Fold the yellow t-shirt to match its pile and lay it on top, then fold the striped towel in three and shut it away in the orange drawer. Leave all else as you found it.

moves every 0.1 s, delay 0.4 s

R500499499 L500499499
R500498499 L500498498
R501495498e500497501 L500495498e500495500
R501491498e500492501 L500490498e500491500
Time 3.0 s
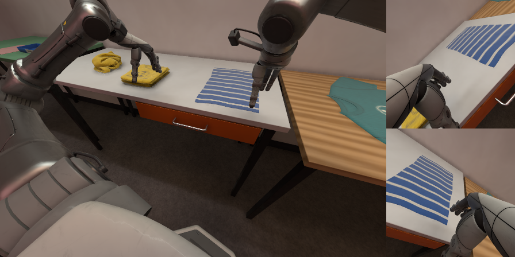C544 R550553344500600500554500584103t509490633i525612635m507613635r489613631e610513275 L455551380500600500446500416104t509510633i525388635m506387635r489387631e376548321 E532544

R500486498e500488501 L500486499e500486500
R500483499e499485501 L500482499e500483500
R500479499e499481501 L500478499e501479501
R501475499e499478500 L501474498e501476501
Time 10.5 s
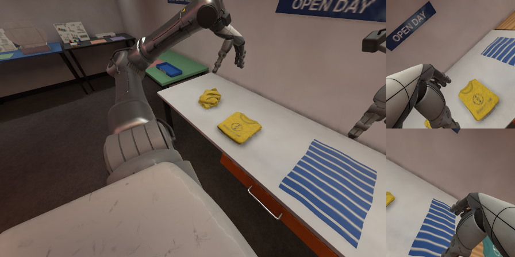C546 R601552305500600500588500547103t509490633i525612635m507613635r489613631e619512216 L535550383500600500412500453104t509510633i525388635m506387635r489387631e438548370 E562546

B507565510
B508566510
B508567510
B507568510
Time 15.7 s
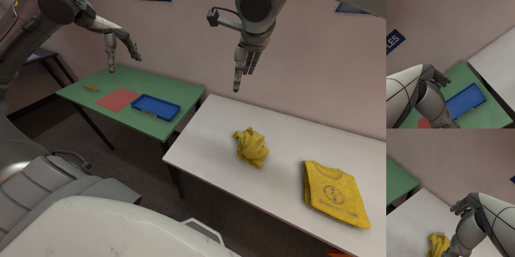C549 R537551350500600500544500590103t509490633i525612635m507613635r489613631e604511288 L438549375500600500456500410104t509510633i525388635m506387635r489387631e367547308 E526548

hold
hold
hold
hold
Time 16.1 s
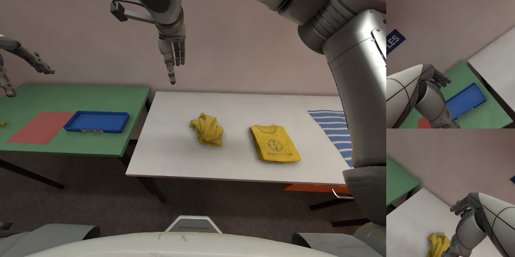C550 R482550354500600500502500600103t509490633i525612635m507613635r489613631e568510327 L382549335500600500498500400104t509510633i525388635m506387635r489387631e346546244 E501550

hold
R508503498500501500500t500501500i500499500m500499500r500499500
R516507497500502500500m500498500r500498500
R526512497500504500500t500505501i500497501r500498500
R534516497500505500500t500513503i500493502m500495500r500496500
R540521496500506500500t500503500i500496500m500497500r500498500
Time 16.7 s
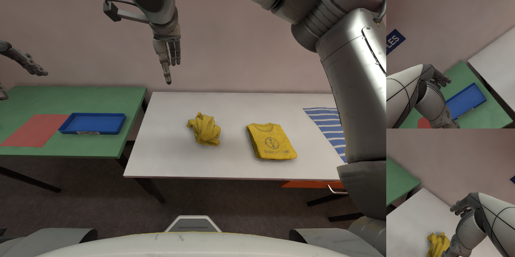C550 R480550354500600500500500600103t509490633i525612635m507613635r489613631e567510328 L380549333500600500500500400104t509510633i525388635m506387635r489387631e345546242 E500550

R542525495500507500500t500504500i500498500m500499500r500495500
R541528495500507500500t500516501i500493502m500496501
R540529496500507500500t500498499i500500499m500497500
R538530496499507500500t500498499i500499499m500495500r500497500
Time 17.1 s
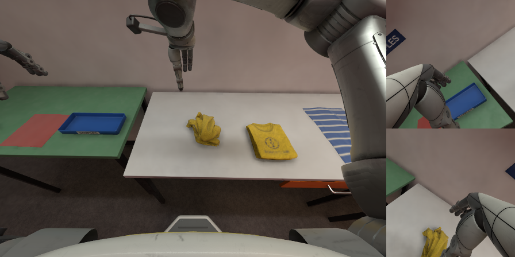C550 R490555353500600500505500600098t510495634i525609636m507610635r489610631e576513327 L380549333500600500500500400104t509510633i525388635m506387635r489387631e346546242 E500550

R535531496499508499500t499495498i500502498m500496499r500496500
R532533496500508499500i500499499m500495500r500495500
R529534496500507499500t501503500i500496500m500495500r500495500
R526534497500507500500t501503500i500495500m500496500r500496500
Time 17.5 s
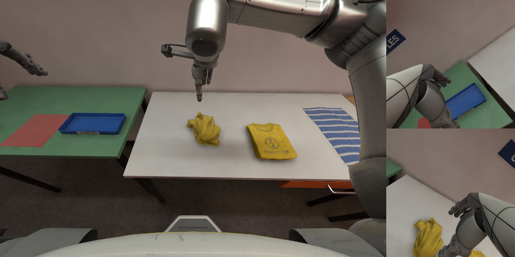C550 R506567352499600501515499599081t511507636i525602638m506606636r489606631e590519325 L380549333500600500500500400104t509510633i525388635m506387635r489387631e345546242 E500550

R523535498500507500500t501504500i500495500m500496500r500496500
R519536498500507500500t501504500i500495500m500496500r500496500
R516537498500506500500t501504500i500495500m500495500r500495500
R514538498500505500500t501505500i500495500m500495500r500495500
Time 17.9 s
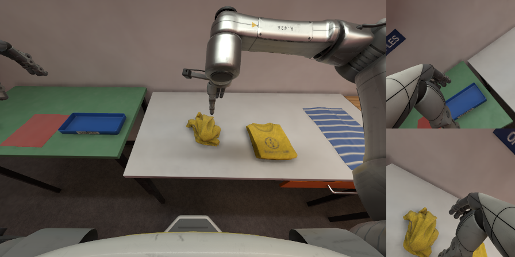C550 R521583351500600500527500596082t511502634i525601635m506599635r489600631e600526323 L380549333500600500500500400104t509510633i525388635m506387635r489387631e345546242 E500550

R513540498500504500500i500495500m500495500r500495500
R512542498500504500500t501504500i500495500m500495500r500495500e504529500
R511544498500504500500t501504500i500495500m500495500r500495500e504530499
R510545499500503500500t501505500i500495500m500495500r500495500e501531498
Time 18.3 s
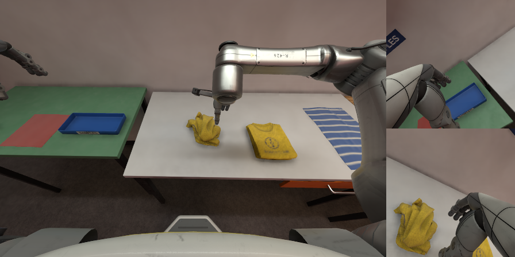C550 R528598350500600500536500593071t511507634i525595635m506594635r489594631e605535322 L380549333500600500500500400104t509510633i525388635m506387635r489387631e345546242 E500550

R508545499501503500500t501505500i500495500m500495500r500495500
R506543498501503500500t501504500i500495500m500496500r500496500
R504537499501503500500t501504500i500495500m500496500r500496500
R503529499500502500500t501504500r500498500
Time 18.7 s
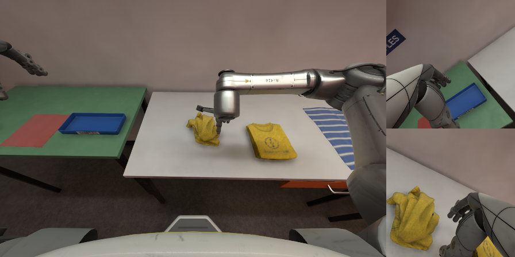C550 R533617350500600499541501591060t512512634i525589635m506588635r489588631e607546321 L380549333500600500500500400104t509510633i525388635m506387635r489387631e345546242 E500550

R502520499500502500500t500509499i500495499m500497499
R501510498t500500501i500499500m500499500
Rt500503500i500498500m500499500
R501499499t500498500i500502500m500501500
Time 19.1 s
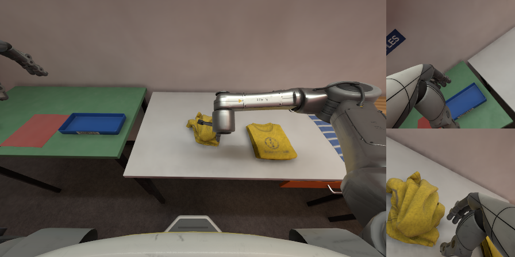C550 R535634350500600500545500589049t513517634i525583635m506583635r489583631e606557320 L380549333500600500500500400104t509510633i525388635m506387635r489387631e345546242 E500550

Rt500499500i500501500m500501500
hold
hold
R502499499
R502498498
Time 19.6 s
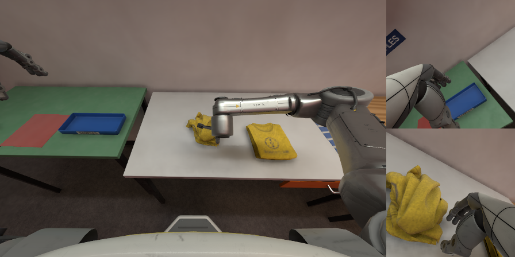C550 R535638350500600500546500589043t514521634i525580635m506581635r489583631e606561320 L380549333500600500500500400104t509510633i525388635m506387635r489387631e345546242 E500550

hold
hold
hold
L501500499
L499503502500499499500
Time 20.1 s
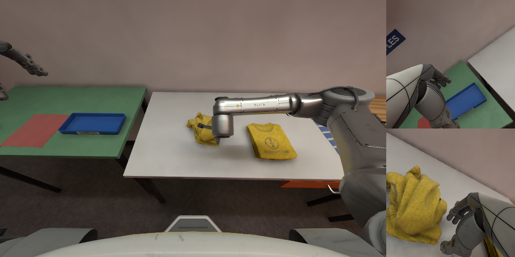C550 R535638350500600500546500589046t513519634i525581635m506582635r489583631e606561320 L380549333500600500500500400104t509510633i525388635m506387635r489387631e345546242 E500550

L497508507500497496500e500510506
L495516514500496493500e501520511
L495524521500495491500e502528515
L497532528500494490500e505534522
L503540535499493489500e508538528
L512548542498494488500e513543535
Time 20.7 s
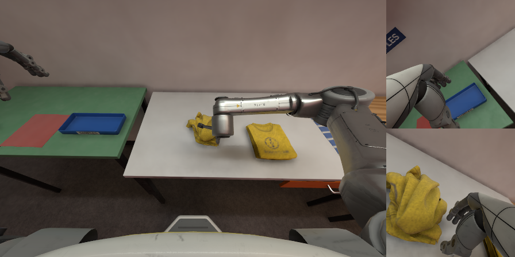C550 R535638350500600500546500589046t513519634i525581635m506582635r489583631e606561320 L379551335503600499502499400104t509510633i525388635m506387635r489387631e345548243 E500550

L525555549497495488500e520547545
L540559555496496490500e527547552
L557561558496498492500e535543558
L575559558496500495500
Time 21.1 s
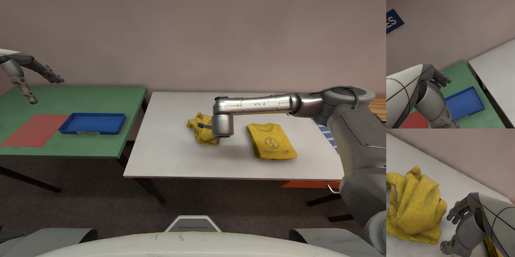C550 R535638350500600500546500589046t513519634i525581635m506582635r489583631e606561320 L378561344515599499509498400104t509510633i525388635m506387635r489387631e347561251 E500550

L592554555497503498500
L606547550498506501500e558523566
L614539542500508504500e562513563
L617530532502509507500e566506559
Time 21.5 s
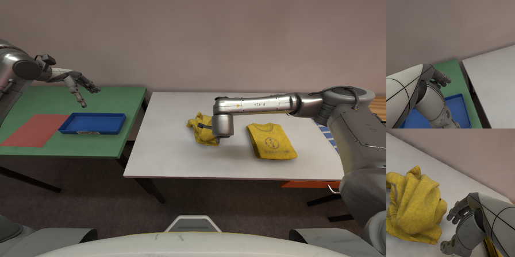C550 R535638350500600500546500589046t513519634i525581635m506582635r489583631e606561320 L394588369533594493514488402104t509510633i525388635m506387635r489387631e358579271 E500550

L616522523504509510500e568500553
L610515514507510511500e567494546
L600510507509511511500e563490537
L587505501509510511500e557488529
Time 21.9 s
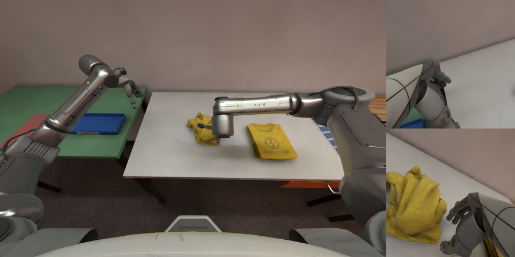C550 R535638349500600500546500589046t513519634i525581635m506582635r489583631e606561320 L435609389532594485506482402104t509510633i525388635m506387635r489387631e380588298 E500550

L573502498509509510500e550488523
L558500496509507508500e540489516
L542499496507506505500e530491511
L527499496505504503500e520494506
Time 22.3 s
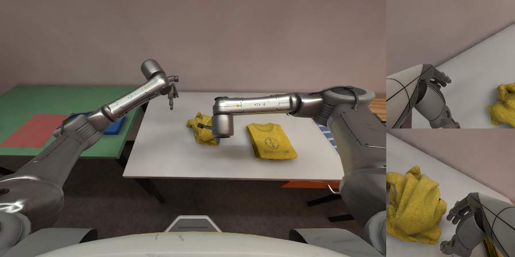C550 R535638349500600500546500589046t513519634i525581635m506582635r489583631e605561319 L478617397515598487494488401104t509510633i525388635m506387635r489387631e406586317 E500550

L513499497
L503498498501501500500
L499499499
hold
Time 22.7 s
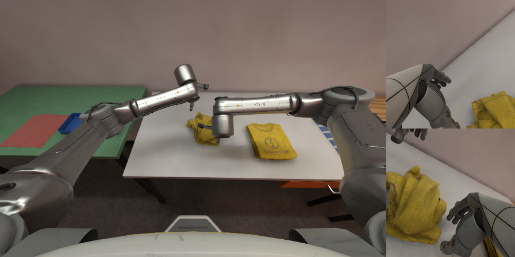C550 R535638349500600500546500589046t513519634i525581635m506582635r489583631e605561320 L503618397501600498484498401104t509510633i525388635m506387635r489387631e423581325 E500550

hold
hold
hold
L498498498
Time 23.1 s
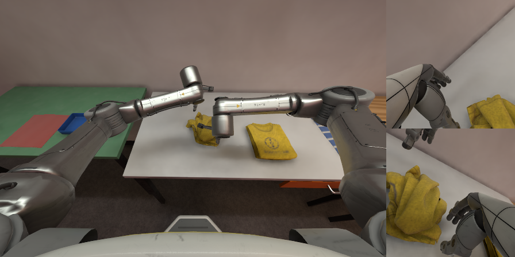C550 R535638349500600500546500589046t513519634i525581635m506582635r489583631e605561320 L507618397500600500482500402104t509510633i525388635m506387635r489387631e426581325 E500550

hold
L499498498
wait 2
R499501500 L500502498501498500500t500498500i500502500m500502500r500502500
R498502500i500501500 L500505498501495500500t501495501i500505501m500505500r500505500
